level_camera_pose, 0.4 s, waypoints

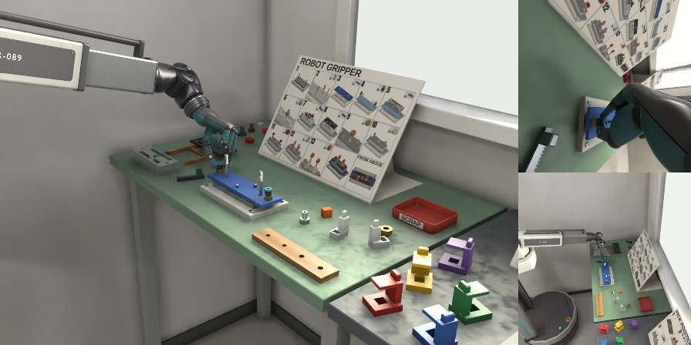R -92 470 1209, -3 86 -50, 100 1 -5, 0, tips 11 34 122, 16 62 122, 7 32 70, -8 28 64, -17 31 56. Base. Camera 529, 0 38 93, 100 0 0
R477617552497586450600501495000t500500500i500500500m500500500r500500500l500500500 B500500500

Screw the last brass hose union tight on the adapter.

R477617551534587464573501569000t500502499i500499500r500500499l501500501
